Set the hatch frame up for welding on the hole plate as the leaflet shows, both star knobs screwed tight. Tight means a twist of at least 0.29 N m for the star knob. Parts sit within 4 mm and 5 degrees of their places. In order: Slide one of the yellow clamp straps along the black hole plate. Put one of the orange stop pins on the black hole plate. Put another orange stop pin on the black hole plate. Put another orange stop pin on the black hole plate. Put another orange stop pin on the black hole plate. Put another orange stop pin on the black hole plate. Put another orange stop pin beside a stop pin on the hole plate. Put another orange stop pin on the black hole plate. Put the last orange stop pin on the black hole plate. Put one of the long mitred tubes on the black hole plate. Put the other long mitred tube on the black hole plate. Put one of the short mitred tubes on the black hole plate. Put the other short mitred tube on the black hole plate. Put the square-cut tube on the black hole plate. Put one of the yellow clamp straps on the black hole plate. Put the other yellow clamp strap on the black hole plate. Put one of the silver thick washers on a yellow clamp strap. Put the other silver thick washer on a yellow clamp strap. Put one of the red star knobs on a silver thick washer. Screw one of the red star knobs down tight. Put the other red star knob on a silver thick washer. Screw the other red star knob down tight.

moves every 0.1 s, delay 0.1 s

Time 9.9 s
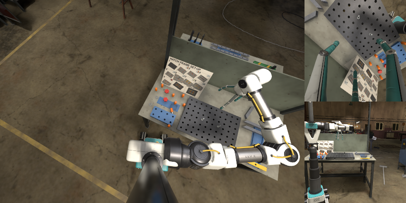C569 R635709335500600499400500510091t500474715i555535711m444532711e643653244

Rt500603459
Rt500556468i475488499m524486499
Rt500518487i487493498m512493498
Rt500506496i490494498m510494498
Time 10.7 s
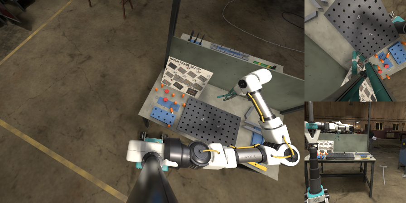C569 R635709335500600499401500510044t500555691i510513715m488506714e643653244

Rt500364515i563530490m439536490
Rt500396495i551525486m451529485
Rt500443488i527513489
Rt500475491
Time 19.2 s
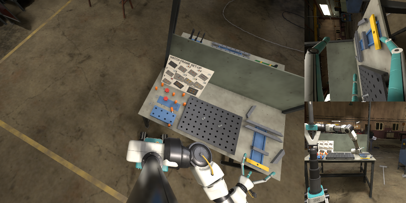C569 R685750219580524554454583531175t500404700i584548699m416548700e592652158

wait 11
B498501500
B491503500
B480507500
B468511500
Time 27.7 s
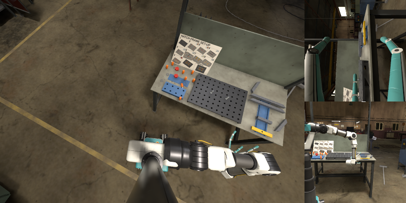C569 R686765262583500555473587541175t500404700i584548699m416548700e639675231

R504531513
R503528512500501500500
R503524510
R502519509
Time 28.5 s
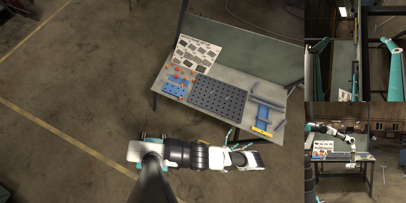C569 R689780269583500555473587541175t500404700i584548699m416548700e635690233

hold
hold
R502500507501500501500
R504501515503501503500
R508503524504502505500
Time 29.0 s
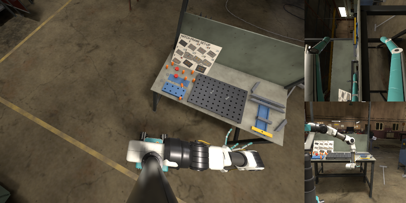C569 R689781271584500555472586542175t500404700i584548699m416548700e635690234

R509504527505502507500
R509505527505502507500
R507506524504501506500
R506505520503501505500
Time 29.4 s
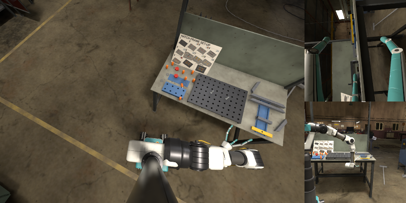C569 R692783278585503553468582547175t500404700i584548699m416548700e635690235

R505503517503501504500
R503501511
hold
hold
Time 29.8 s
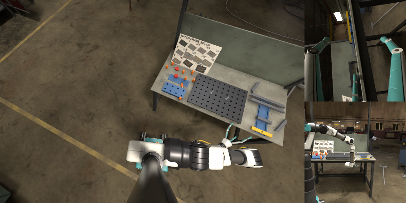C569 R694785283585505552465579550175t500404700i584548699m416548700e635691236

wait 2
R499498500
R500496501
R501496503
R502496505
R502497506
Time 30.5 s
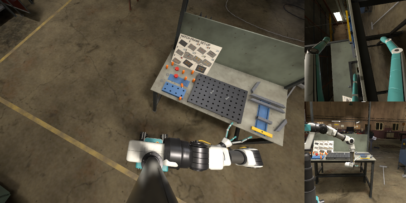C569 R694784284585505552465579550175t500404700i584548699m416548700e635690237

R502497506
R503498507
R503498507
R503498507
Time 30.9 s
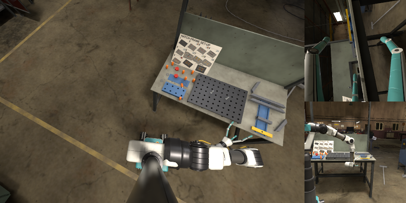C569 R696784286585505552465579550175t500404700i584548699m416548700e635690237

R502498506
R502498506
R502499506
R502499506
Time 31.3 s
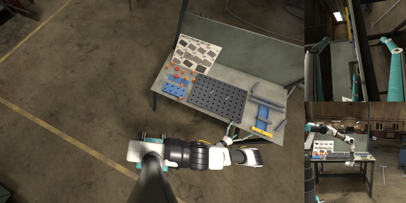C569 R697784288585505552465579550175t500404700i584548699m416548700e635690238

R502499506
R502498506
R502498506
R502498505
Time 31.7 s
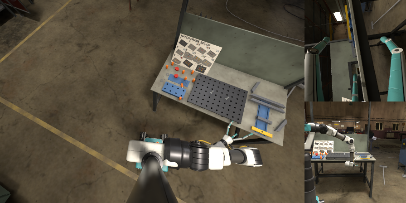C569 R698784290585505552465579550175t500404700i584548699m416548700e635691238

R502498504
hold
R500498501
hold
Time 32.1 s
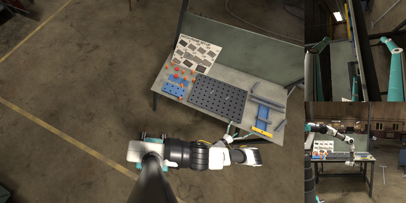C569 R699784292585505552465579550175t500404700i584548699m416548700e635691239

hold
R499498501
R500498502
R501498504
R501498506
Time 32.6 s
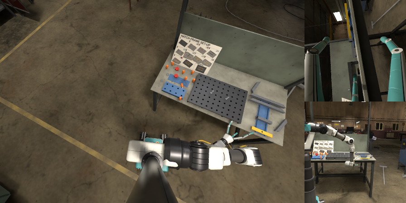C569 R699784292585505552465579550175t500404700i584548699m416548700e635691239

R501498507
R501498507
R502498507
R502498507
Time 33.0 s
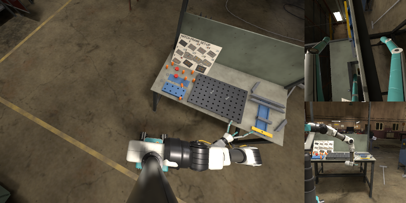C569 R700784294585505552465579550175t500404700i584548699m416548700e635691239

R502498507
R501498507
R502498507
R502498506
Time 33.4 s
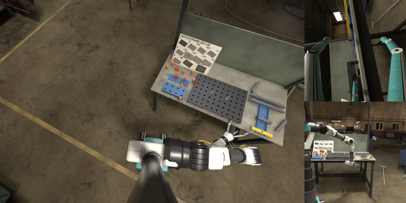C569 R701784296585505552465579550175t500404700i584548699m416548700e635691240

R502498506
R502498506
R502498507
R502498507
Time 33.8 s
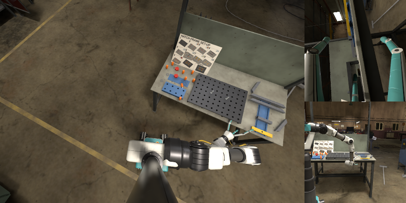C569 R702783299585505552465579550175t500404700i584548699m416548700e634692241

R502498507
R502498506
R501498507
R501498507
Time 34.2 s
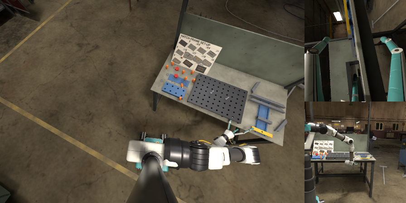C569 R703783301585505552465579550175t500404700i584548699m416548700e634692241

R502498507
R502498507
R502498506
R502498506
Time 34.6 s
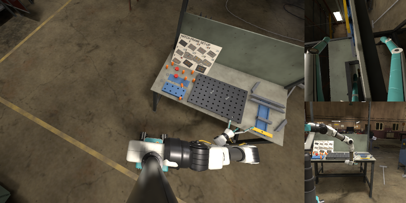C569 R704783303585505552465579550175t500404700i584548699m417548700e634692242

R502498506
R502498507
R502498507
R503498507
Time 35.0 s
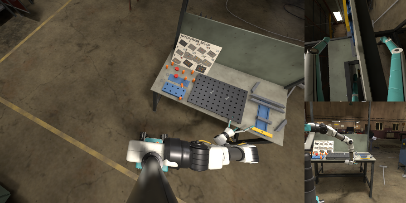C569 R705783306585505552465579550175t500404700i584548699m416548700e634693243

R503498507
R502498507
R501498507
R501498506
